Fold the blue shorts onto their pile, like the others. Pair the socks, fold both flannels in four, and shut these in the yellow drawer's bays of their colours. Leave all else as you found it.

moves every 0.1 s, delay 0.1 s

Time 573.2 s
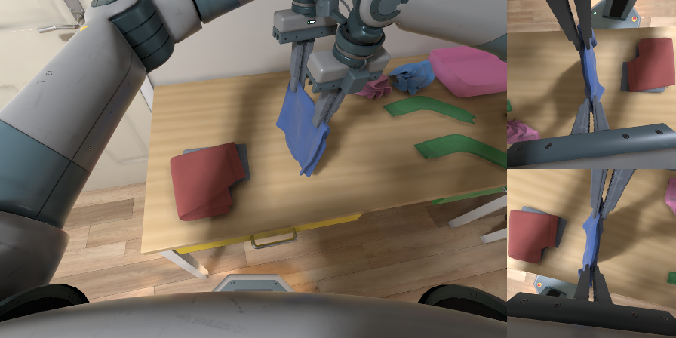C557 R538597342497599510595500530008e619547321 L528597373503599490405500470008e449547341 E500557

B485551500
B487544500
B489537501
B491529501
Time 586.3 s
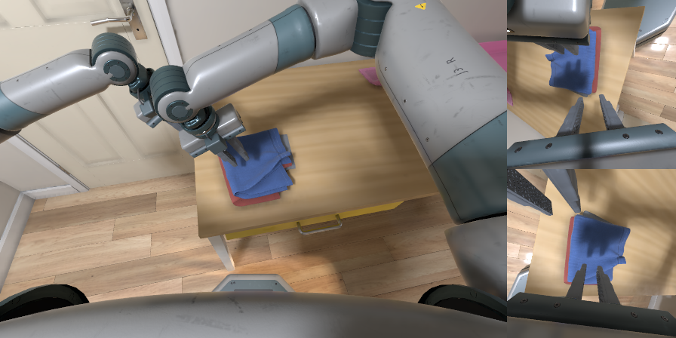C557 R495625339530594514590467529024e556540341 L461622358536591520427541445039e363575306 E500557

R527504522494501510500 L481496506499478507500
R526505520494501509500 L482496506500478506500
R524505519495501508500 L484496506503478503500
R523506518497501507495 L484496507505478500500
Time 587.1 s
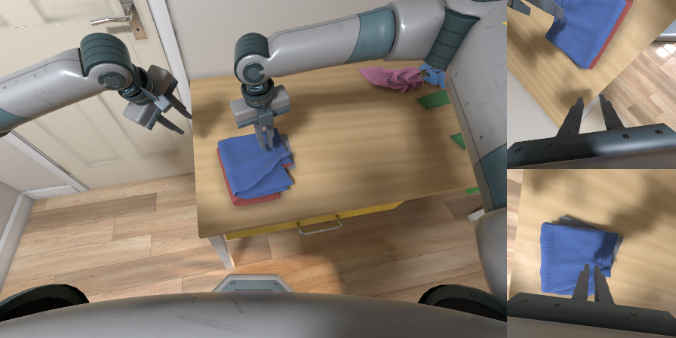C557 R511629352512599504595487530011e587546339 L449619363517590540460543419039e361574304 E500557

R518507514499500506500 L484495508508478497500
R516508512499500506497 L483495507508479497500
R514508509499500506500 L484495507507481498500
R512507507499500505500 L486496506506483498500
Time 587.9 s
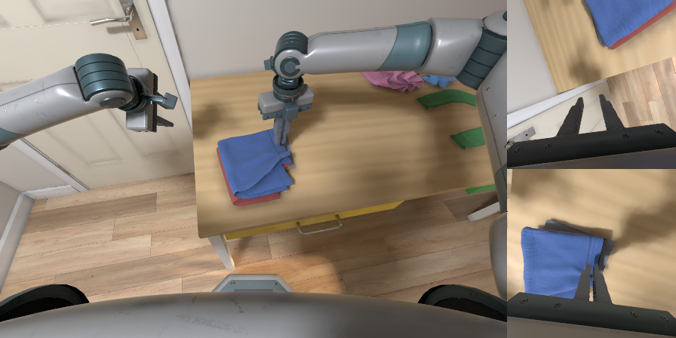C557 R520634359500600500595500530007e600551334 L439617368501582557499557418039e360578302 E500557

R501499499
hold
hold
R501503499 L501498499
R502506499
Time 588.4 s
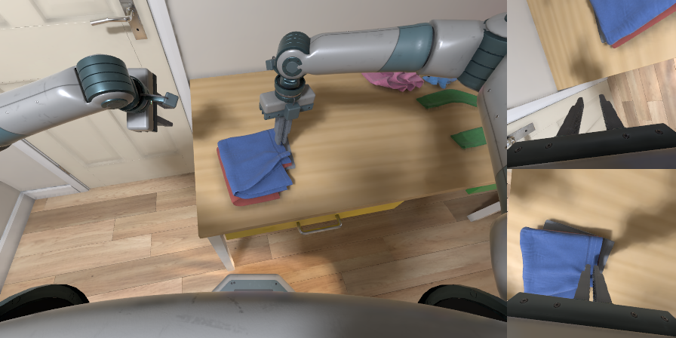C557 R520634359500600500595500530007e601552334 L438617368500582557500557418039e360578302 E500557

R502510497
R503511495
R503510492
R504507491
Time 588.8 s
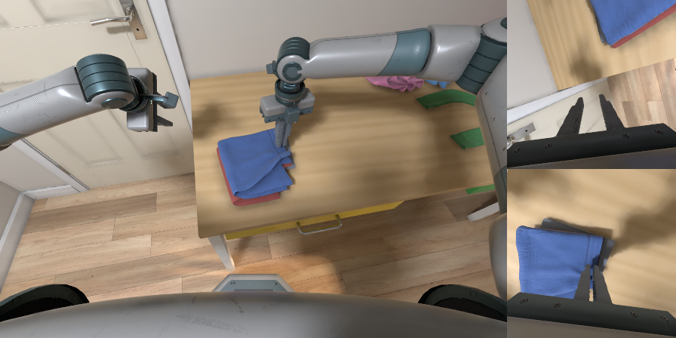C557 R521638358500600500595500530007e601554334 L439617368500582557500557418039e360578302 E500557

R504504489
R505502487
R505501485
R505500484500500500497e507498497
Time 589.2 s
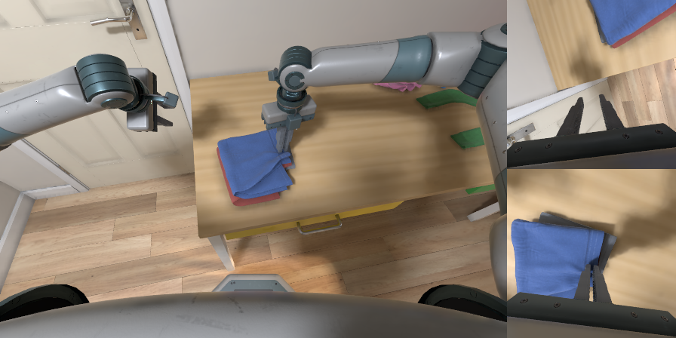C557 R522640354500600500595500530007e603555333 L439617368500582557500557418039e360578302 E500557

R506500483
R506499483500500500508
R505500483
R505499483
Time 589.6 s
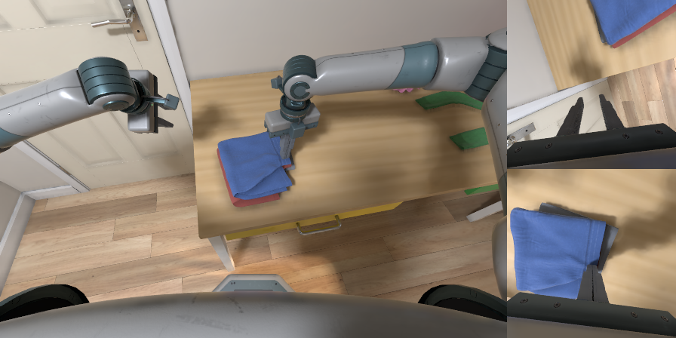C557 R524641349500600501595500530006e606556332 L439618368500582557500557418039e360578302 E500557

R505500483
R505500483
R505500485
R505499487500500500504
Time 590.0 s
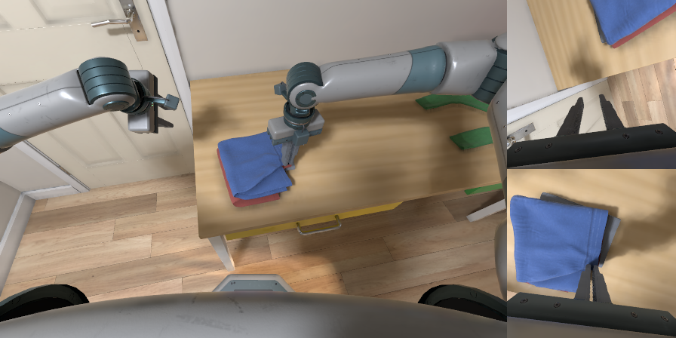C557 R526641343500600500595500530006e608556331 L439618368500582557500557418039e360578302 E500557

R506499490
R506497491500500500503
R506494493
R505491494500500500503
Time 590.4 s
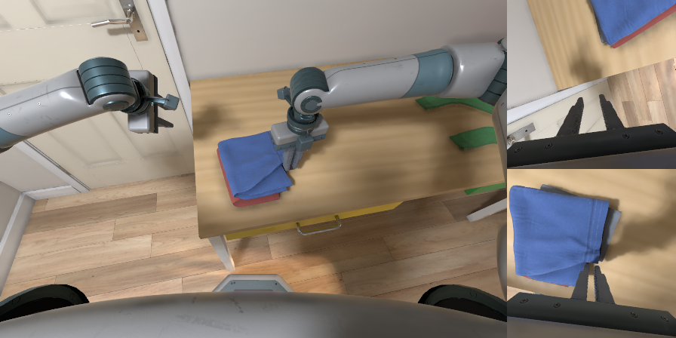C557 R527641340500600501595500530013e610556330 L439618368500582557500557418039e360578302 E500557

R506487495
R507485496500500500503
R507484497
R506485497
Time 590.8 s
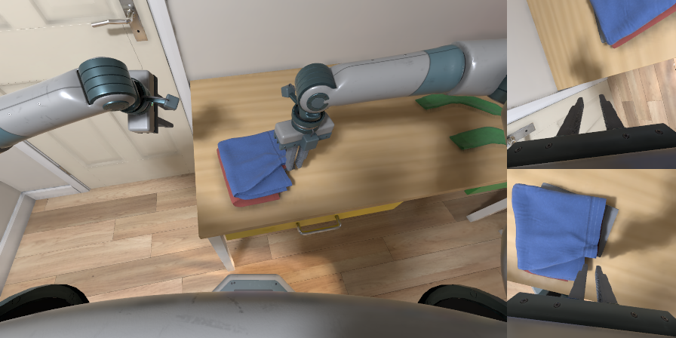C557 R529637339500600501595500530019e613553328 L439618368500582557500557418039e360578302 E500557

R505487498
R504490499
hold
R501497499500500500504
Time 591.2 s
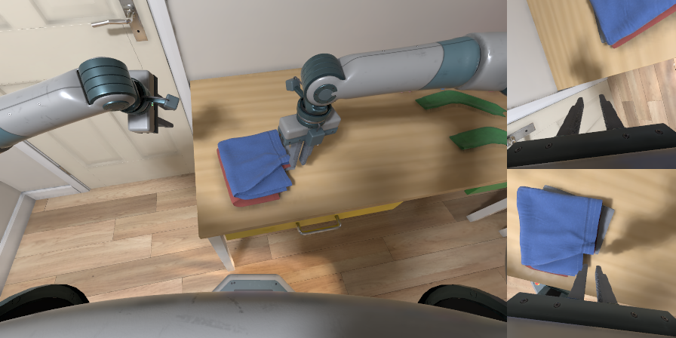C557 R531633338500600501595500530019e614551327 L439618368500582557500557418039e360578302 E500557

hold
R500499499500500500497
hold
hold
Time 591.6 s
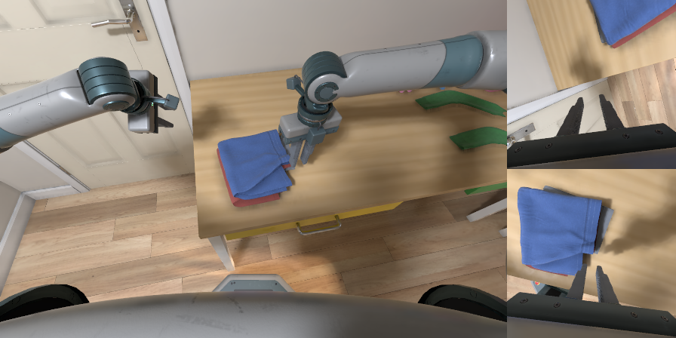C557 R531632338500600501595500530020e614551327 L439618368500582557500557418039e360578302 E500557

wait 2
R510496500500503500506
R520492501500506500517
R533486503500509500500
R540483503500511500511
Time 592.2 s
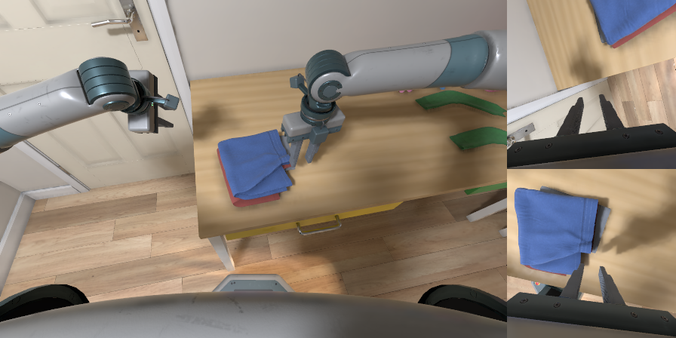C557 R535631339500600500597500526037e620549324 L439618368500582557500557418039e360578302 E500557

R545481504499513500500 L501499499
R545480504499513500508
R542481504500512500500
R537483502500511500504
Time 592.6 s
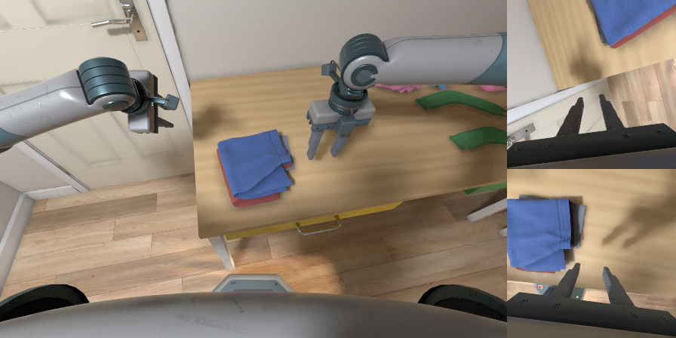C557 R550624340500600500599500511056e632546314 L439618368500582557500557418039e360578302 E500557

R529487501500509499500
R521490501500506499500
R512495501
R505498500500501500500
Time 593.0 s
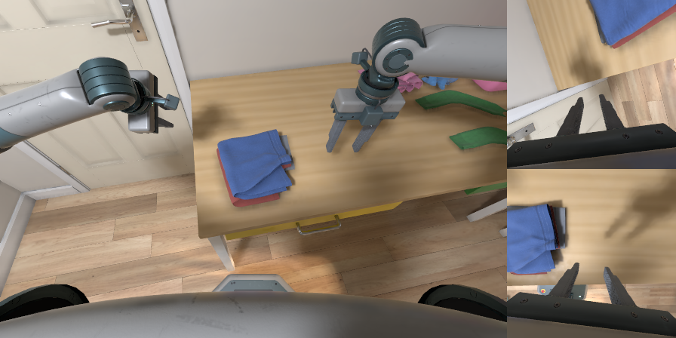C557 R561620341500600500600500501060e638545308 L438618369500582557500557418039e360578302 E500557

hold
R500499499
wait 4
R499499499
hold
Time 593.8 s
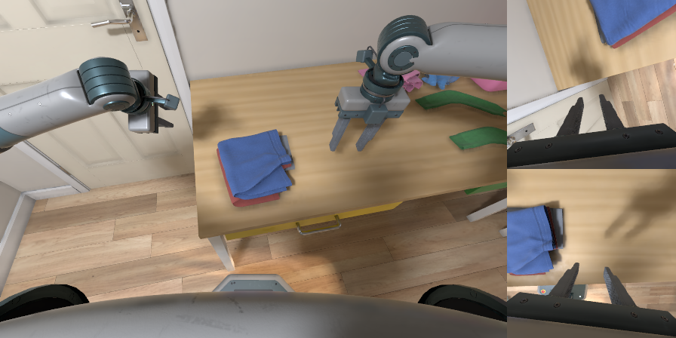C557 R561620342500600500600500500060e639545307 L439618369500582557500557418039e360578302 E500557

hold
hold
hold
B498497501
B495492502
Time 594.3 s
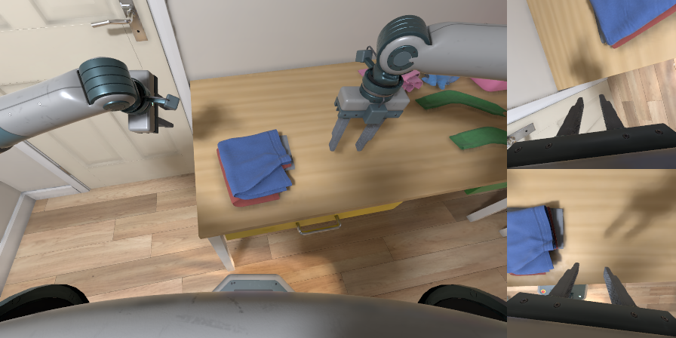C557 R561620341500600500600500500060e639545307 L439618368500582557500557418039e360578302 E500557

L501498498501500500500 B491485503
B487479503
B483474505
B480469506
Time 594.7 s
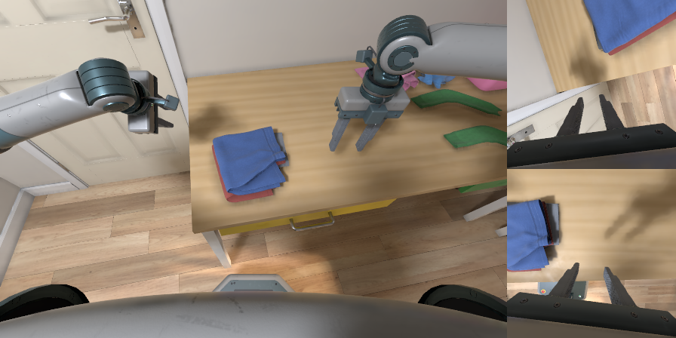C557 R561620341500600500600500500060e637545308 L439618368500582558500558418039e359578303 E500557

B478464507
B475459508
B472455509
B469451510
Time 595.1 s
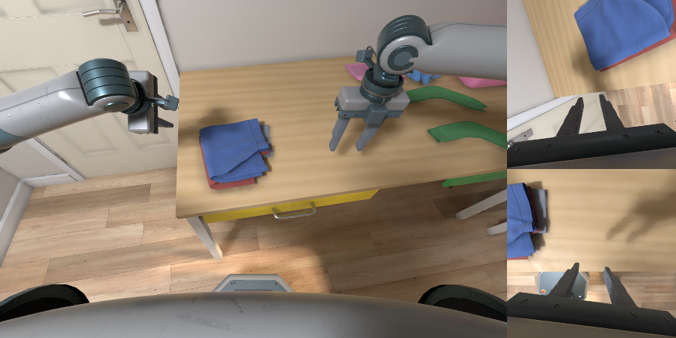C557 R561620341500600500600500500060e639545307 L439618368500582557500557418039e360578301 E500557

B467447510
B466444510
B464442511
B463440512
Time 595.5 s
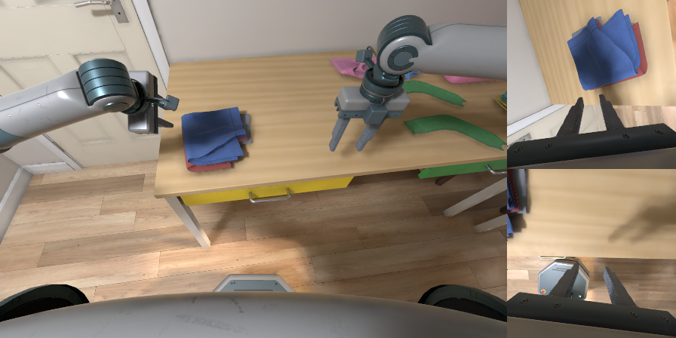C557 R561620341500600500600500500060e639545307 L439618368500582558500558418039e360578302 E500557

B463439512
R500499499 L500499499 B462438512
B462438512
B462439512
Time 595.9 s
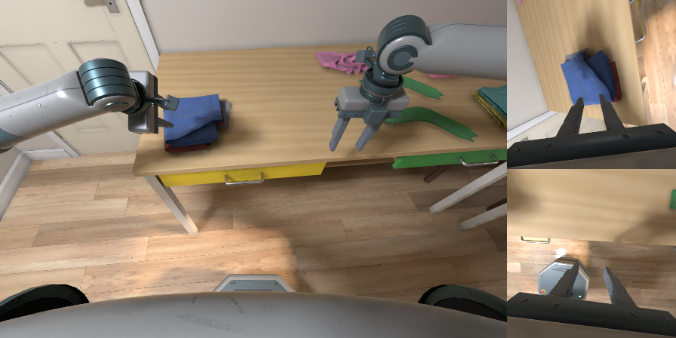C557 R561620342500600500600500500060e638545308 L438618369500582558500558418039e360578302 E500557

B463440511
B464442511
B466444511
B467447511
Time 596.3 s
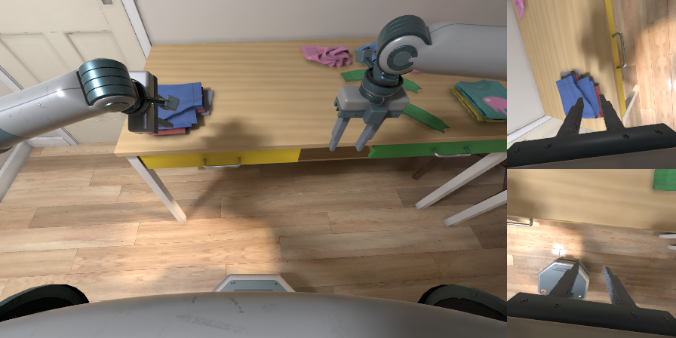C557 R561620342500600500600500500060e636545309 L438618369500582558500558418039e357579304 E500557

B469451510
B471455509
B474458508
B477463507
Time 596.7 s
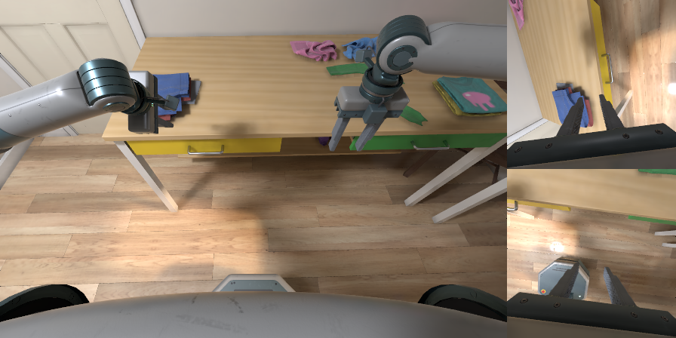C557 R561620342500600500600500500060e638545308 L438618369500582558500558418039e360579302 E500557

B481468506
B484474505
B487479504
B490485503
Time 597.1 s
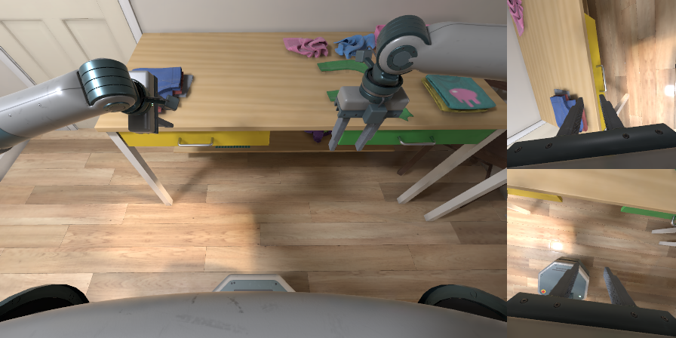C557 R560620342500600500600500500060e638545308 L438618369500582558500558418039e359579302 E500557

B494491502
hold
hold
L499501500
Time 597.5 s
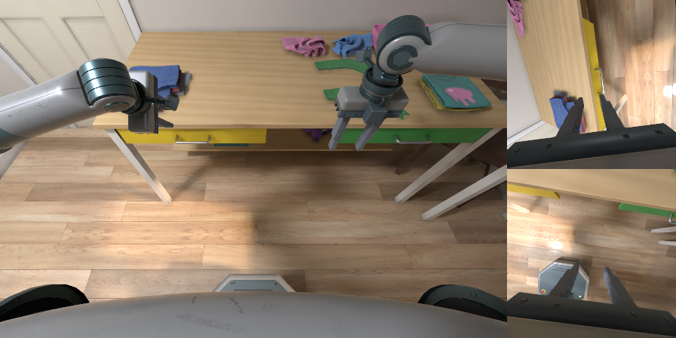C557 R561620342500600500600500500060e638545308 L438618369500582557500557418039e360579302 E500557

L500507502501500500500
L501514504502500500500
L501526508503500500500
L500535511504500500500
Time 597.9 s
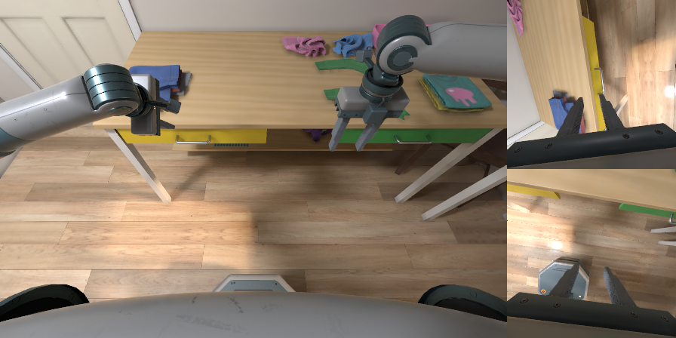C557 R561620342500600500600500500060e638545308 L439625371500581559500559419039e360581301 E500557

L500540512504500500500
L500540513505500500500
L500539512505500500500
L500539511505501500500
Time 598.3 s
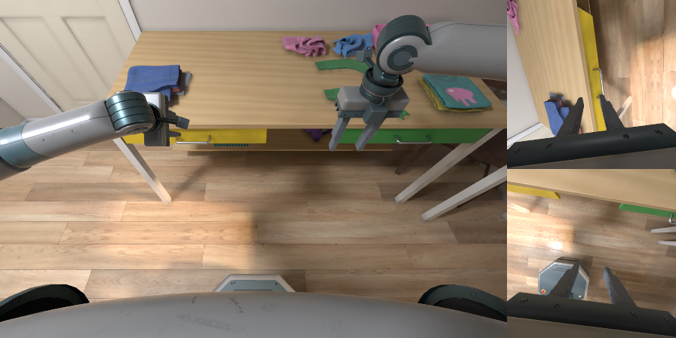C557 R561620342500600500600500500060e638545308 L439638375500578563500563422039e361590298 E500557

L501539512505501500500
L501540512505500500500
L501540513504500500500
L501539513504500500500
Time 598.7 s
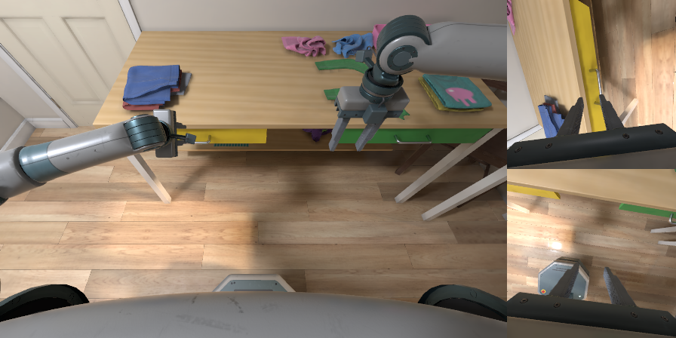C557 R561620342500600500600500500060e638545308 L439654381500574567500567426039e364598295 E500557

L500536511504500500500
L501532509504500499500
L500525507
L500517505503501500500
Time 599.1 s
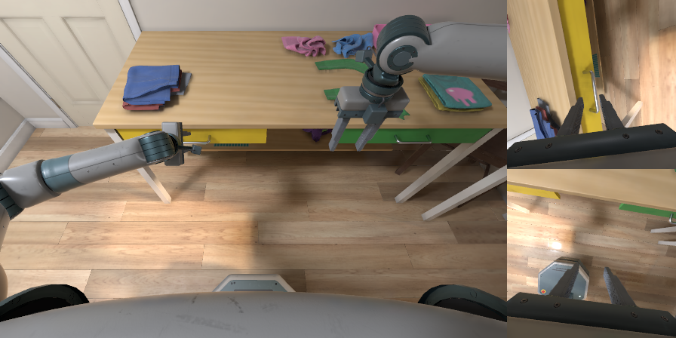C557 R561620342500600500600500500060e638545308 L439665384500571570500570429039e367604293 E500557

L501509502
hold
hold
hold
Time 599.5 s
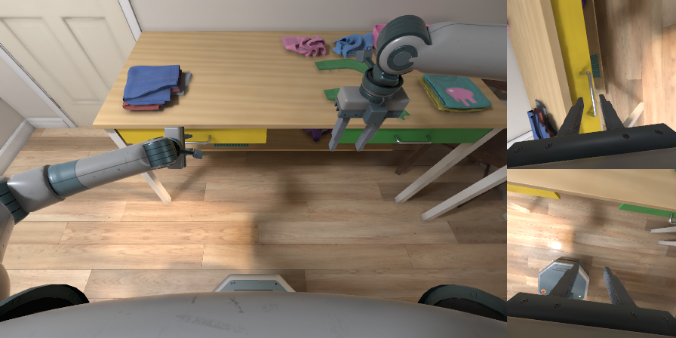C557 R561620342500600500600500500060e638545308 L439667385501570571499571430039e367606293 E500557

hold
hold
L499499500
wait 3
L500501501
L501504504500499500503
L502507507
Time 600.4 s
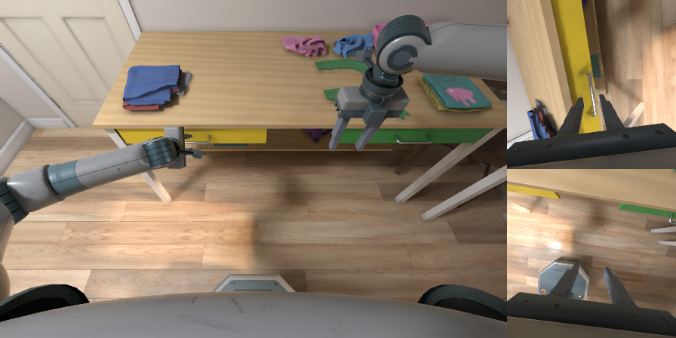C557 R561620342500600500600500500060e638545308 L439667385500570571499571430041e368606293 E500557

L502509509500500500494
L501511510
L501511510500500500493
L501510509
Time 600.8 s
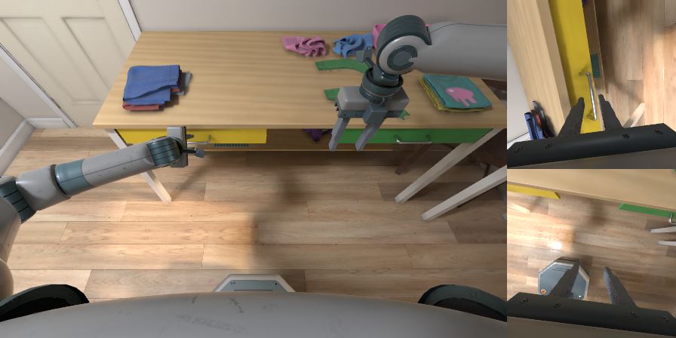C557 R561620342500600500600500500060e638545308 L439671389500571571499571429033e370608295 E500557

L501509508
L501507506
L501505504
hold
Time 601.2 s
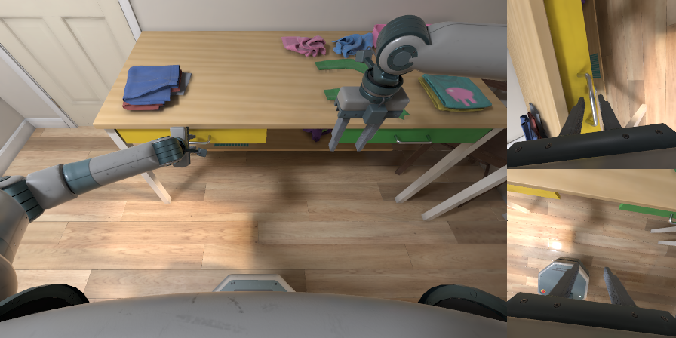C557 R561620342500600500600500500060e638545308 L440674392500571571499571429033e372609296 E500557

L500501500500500500503
hold
L500499499500500500496
hold
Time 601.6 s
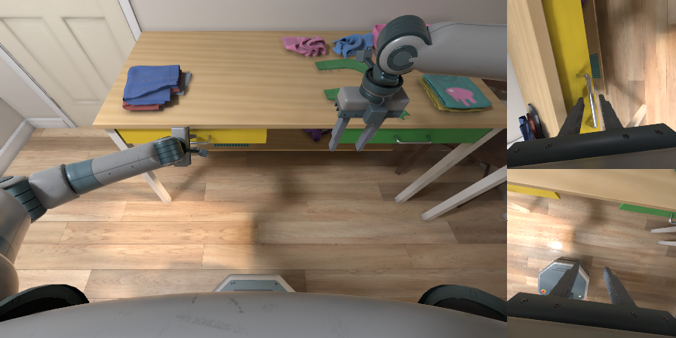C557 R561620342500600500600500500060e638545308 L440675392500571571499571429036e372609296 E500557

hold
hold
hold
L500499500500500500468
hold
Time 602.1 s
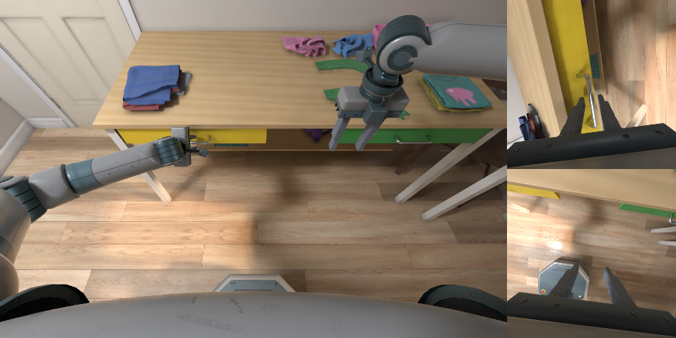C557 R561620342500600500600500500060e638545308 L440675392500571571499571429018e372609296 E500557

hold
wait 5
L500499498
L500499496
L499498494
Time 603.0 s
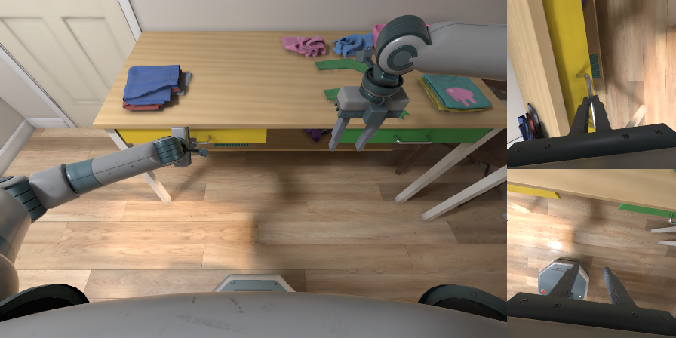C557 R561620342500600500600500500060e638545308 L440675392500571571500571429012e372609296 E500557

L499498491
L500498490
L500498490
L500498490
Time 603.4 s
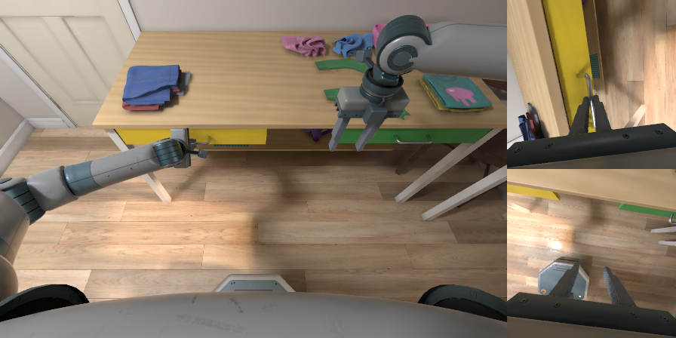C557 R561620341500600500600500500060e638545307 L440675390500571571500571429012e371609294 E500557

L500498490
L500499490
L500499490
L500499491
